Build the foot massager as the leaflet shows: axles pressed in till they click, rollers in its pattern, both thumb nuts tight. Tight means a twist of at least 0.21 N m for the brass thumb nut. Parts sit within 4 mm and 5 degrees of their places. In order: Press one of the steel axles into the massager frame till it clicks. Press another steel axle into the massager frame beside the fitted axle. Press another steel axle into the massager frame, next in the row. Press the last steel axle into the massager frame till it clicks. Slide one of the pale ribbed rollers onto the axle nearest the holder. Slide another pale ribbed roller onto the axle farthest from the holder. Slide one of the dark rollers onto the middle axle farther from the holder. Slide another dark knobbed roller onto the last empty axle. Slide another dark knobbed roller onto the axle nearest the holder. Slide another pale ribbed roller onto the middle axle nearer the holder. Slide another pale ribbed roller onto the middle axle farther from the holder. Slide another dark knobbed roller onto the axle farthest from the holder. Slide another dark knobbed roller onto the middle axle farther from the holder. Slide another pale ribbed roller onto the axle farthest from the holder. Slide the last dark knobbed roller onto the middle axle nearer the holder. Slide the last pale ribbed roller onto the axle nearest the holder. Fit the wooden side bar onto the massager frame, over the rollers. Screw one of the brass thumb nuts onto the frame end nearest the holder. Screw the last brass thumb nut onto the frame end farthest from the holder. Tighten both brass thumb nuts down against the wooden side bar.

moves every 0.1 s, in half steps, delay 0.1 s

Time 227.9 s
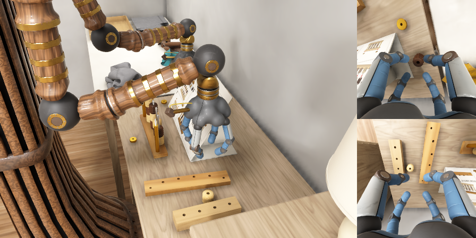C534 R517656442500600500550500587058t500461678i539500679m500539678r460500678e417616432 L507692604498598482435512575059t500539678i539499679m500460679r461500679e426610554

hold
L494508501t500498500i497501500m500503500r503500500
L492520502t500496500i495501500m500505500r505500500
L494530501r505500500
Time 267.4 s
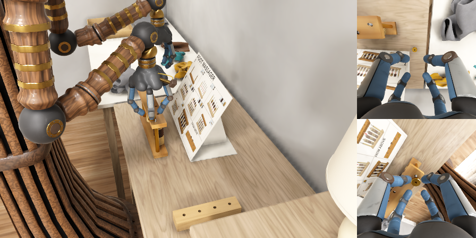C534 R471659498500600500401500488044t500468678i532500679m500532678r469500679e411614417 L476656595500600500413500550059t500539679i539501679m500461679r461500679e383615559

R499514498501500502500
R499528498
R499530498
R499522498
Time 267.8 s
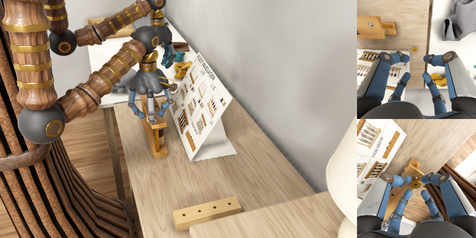C534 R471663498499600500401499488044t500468678i532500679m500532679r469500679e411614416 L476656595500600500413500550059t500539679i539501679m500461679r461500679e383615559

R496512497
hold
hold
hold
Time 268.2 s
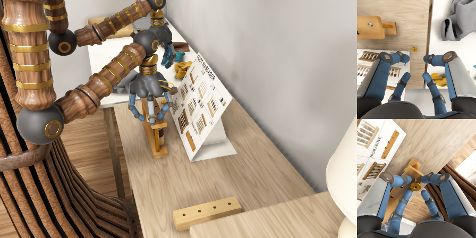C534 R471665498500600500401500488044t500468678i531500679m500532679r469500679e410614416 L476656595500600500413500550059t500539679i539501679m500461679r461500679e383615559

Rt500504501i495500500m500496501r506500500
hold
Rt500505500i495500500m500495500r506500500
Rt500506500i495500500m500494500r506500500
R499500498t500506500i495500500m500494500r506500500
